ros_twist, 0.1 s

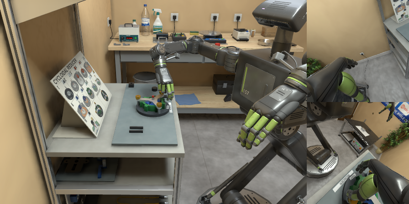R 342 -325 87, -2 -1 -100, 3 100 -1, 63, tips 22 6 124, 23 84 126, 7 84 125, -10 40 66, -22 40 59. L 348 305 262, 0 0 -100, -100 -1 0, 96, tips 15 12 123, 21 -106 124, 4 -106 125, -13 -107 122, -28 -104 102. Base. Camera 781 691 618, -30 -83 -46, -94 33 1

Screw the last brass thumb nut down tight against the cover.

right_twist: {linear: {x: 0.040, y: -0.012, z: 0.002}, angular: {x: 0.00, y: 0.00, z: 0.00}}
right_gripper: {position: 0.056}
right_thumb: {thumb_x: 0.000, thumb_y: 0.000, thumb_z: 0.000}
right_index: {index_x: 0.000, index_y: 0.000, index_z: 0.000}
right_middle: {middle_x: 0.000, middle_y: 0.000, middle_z: 0.000}
right_ring: {ring_x: 0.000, ring_y: 0.000, ring_z: 0.000}
right_little: {little_x: 0.000, little_y: 0.000, little_z: 0.000}
left_twist: {linear: {x: -0.004, y: 0.002, z: 0.001}, angular: {x: 0.00, y: 0.00, z: 0.00}}
left_gripper: {position: 0.096}
left_thumb: {thumb_x: 0.000, thumb_y: 0.000, thumb_z: 0.000}
left_index: {index_x: 0.000, index_y: 0.000, index_z: 0.000}
left_middle: {middle_x: 0.000, middle_y: 0.000, middle_z: 0.000}
left_ring: {ring_x: 0.000, ring_y: 0.000, ring_z: 0.000}
left_little: {little_x: 0.000, little_y: 0.000, little_z: 0.000}
cmd_vel: {linear: {x: 0.000, y: 0.000}, angular: {z: 0.00}}
